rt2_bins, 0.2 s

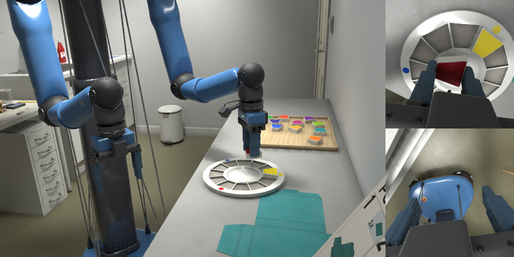R 438 -142 87, 0 0 -100, 0 -100 0, 94. L 499 254 77, 0 0 -100, 93 -36 0, 40. Camera 1193 -393 474, -80 51 -32, 55 83 -6

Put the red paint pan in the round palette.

0 128 128 128 128 128 128 0 132 114 128 129 128 99 162
